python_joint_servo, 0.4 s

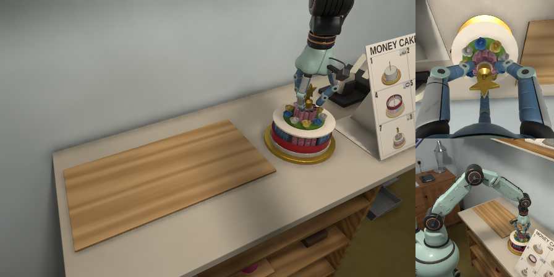R joints 42 34 89 7 51 -86, 397 -373 140, 0 -1 -100, 77 64 0, 42, tips 0 -29 146, 25 15 147, -25 14 146. Torso joints 274. Base. Camera 70 250 552, 59 -50 -63, -66 -75 -3
arm.servo_j([0.739, 0.599, 1.553, 0.118, 0.884, -1.500])
arm.gripper.move(0.042)
arm.move_thumb(0.000, -0.029, 0.146)
arm.move_index(0.025, 0.015, 0.147)
arm.move_middle(-0.025, 0.014, 0.146)
torso.move(0.274)
base.move(0.000, 0.000, 0.000)

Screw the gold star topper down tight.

arm.servo_j([0.741, 0.601, 1.550, 0.125, 0.887, -2.034])
arm.gripper.move(0.018)
arm.move_thumb(0.000, -0.017, 0.146)
arm.move_index(0.013, 0.008, 0.147)
arm.move_middle(-0.015, 0.008, 0.146)
